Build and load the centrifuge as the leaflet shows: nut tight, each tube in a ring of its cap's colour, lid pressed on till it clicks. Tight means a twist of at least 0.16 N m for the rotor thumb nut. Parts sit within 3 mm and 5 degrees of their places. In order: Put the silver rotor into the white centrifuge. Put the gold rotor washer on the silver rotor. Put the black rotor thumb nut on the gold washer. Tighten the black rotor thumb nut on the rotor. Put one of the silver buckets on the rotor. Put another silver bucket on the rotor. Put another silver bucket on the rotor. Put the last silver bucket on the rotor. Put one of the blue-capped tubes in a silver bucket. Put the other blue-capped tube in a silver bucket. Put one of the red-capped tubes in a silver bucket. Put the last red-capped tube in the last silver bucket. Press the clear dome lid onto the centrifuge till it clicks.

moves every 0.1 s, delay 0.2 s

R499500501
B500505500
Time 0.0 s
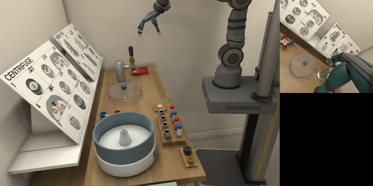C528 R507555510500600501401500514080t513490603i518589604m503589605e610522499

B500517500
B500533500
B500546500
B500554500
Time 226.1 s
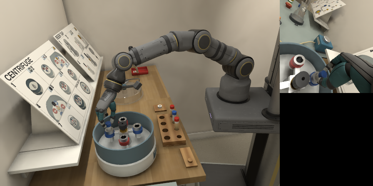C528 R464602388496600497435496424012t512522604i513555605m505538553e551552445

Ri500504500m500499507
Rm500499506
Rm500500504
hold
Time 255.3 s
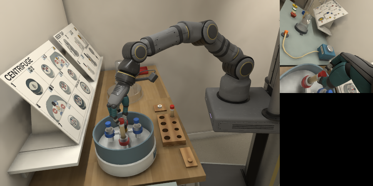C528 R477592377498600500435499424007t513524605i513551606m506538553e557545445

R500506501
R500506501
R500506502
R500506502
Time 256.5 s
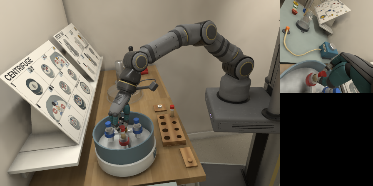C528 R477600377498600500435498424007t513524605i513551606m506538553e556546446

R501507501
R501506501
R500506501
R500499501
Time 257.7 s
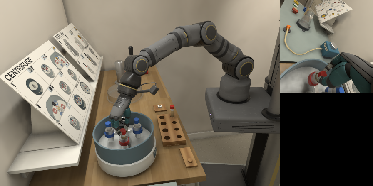C528 R478602377498600500435498424007t513525605i513551606m506538553e556546446

Rt500498500i500501500
Rt500498500i500502500
Rt500498500i500502500
Rt500495500i500506500m500500501
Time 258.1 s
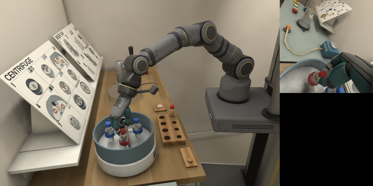C528 R478602377498600500435498424010t513523605i513553606m506538553e556546446

Rt500493500i500508500m500500503
Rt500496500m500499504
Rm499500505
Rm499500505
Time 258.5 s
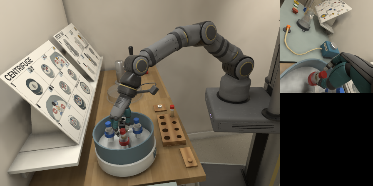C528 R477602377498600500435498424018t513518605i513560606m506538555e556546446

Rm500500505
Rm500499503
Rm500500502
R500498502m500500501
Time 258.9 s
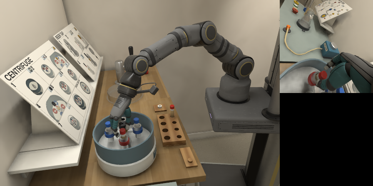C528 R477602377498600500435498424020t513517605i513562606m505537561e556546446

R500492502
R500485501
R500480501
R500480501
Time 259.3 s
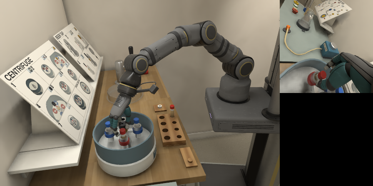C528 R477600377498600500435498424020t513517605i513562606m505537562e556546446

R500486501
R500493501
hold
hold
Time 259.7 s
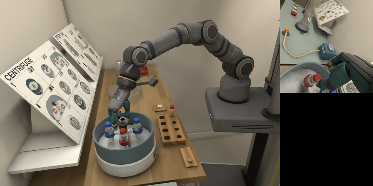C528 R477595377498600500435498424020t513517605i513562606m505537562e557545446

R503499505
R506498509
R509497513
R511497515
R512497517
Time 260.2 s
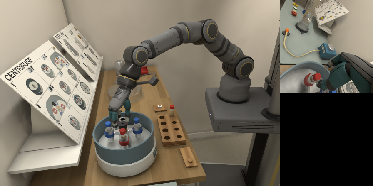C528 R479595379498600500435498424020t513517605i513562606m505537562e559543448

R514497519
R516497521
R517497523
R518497524
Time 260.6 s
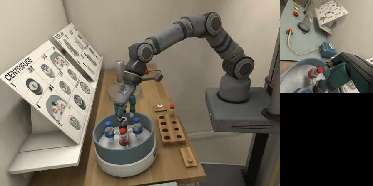C528 R483594384498600499435498424020t513517605i513562606m505537562e564537452

R519497525
R520498526
R521498527
R521498527
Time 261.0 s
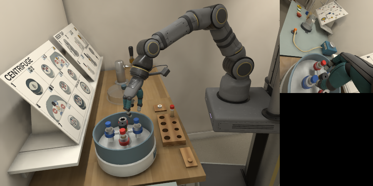C528 R491593394498600499435498424020t513517605i513562606m505537562e571531458

R522498528
R522498529
R522499530
R522500530501500499500
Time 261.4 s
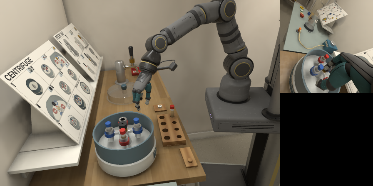C528 R497593402498600499435498424020t513517605i513562606m505537562e581526461

R522500530
R523500530
R523500531500500499500
R524502531
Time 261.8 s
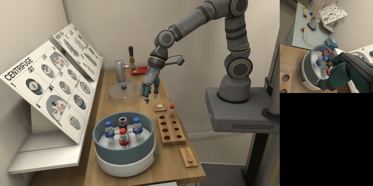C528 R505593412498600500435499424020t513517605i513562606m505537562e592524461

R524504533
R525508534
R524510534
R523513532
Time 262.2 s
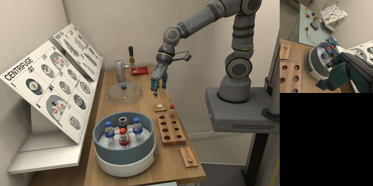C528 R514594423498600500435499424020t513517605i513562606m505537562e604523459

R520515528
R516516523
R512516517501500499500
R508517512
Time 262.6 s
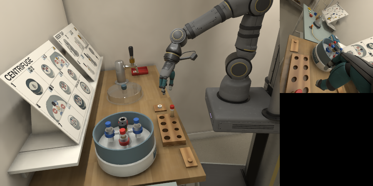C528 R523599434498600499435498424020t513517605i513562606m505537562e610523458

R505518507
R504520505
R503521503
R502521502
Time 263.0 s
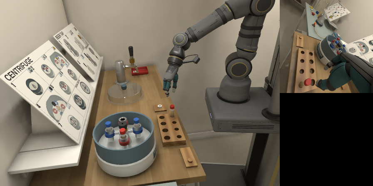C528 R525604437499600500435499424020t513517605i513562606m505537562e610523458

R501521501
R500519501
R500517501
R500511502
